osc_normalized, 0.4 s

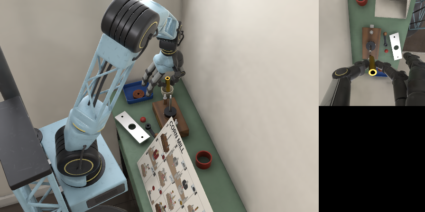R 526 218 259, 0 1 -100, -98 18 0, 13, tips 0 -18 175, 30 95 176, 0 18 178, -30 95 176. Camera -52 -772 1482, 30 56 -77, 88 -48 -1

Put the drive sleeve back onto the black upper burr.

[0.024, -0.066, -0.078, -0.003, -0.003, -0.007, 1.00, 0.000, 0.000, 0.000, 0.000, 0.000, 0.000, 0.000, 0.000, 0.000, 0.000, 0.000, 0.000]
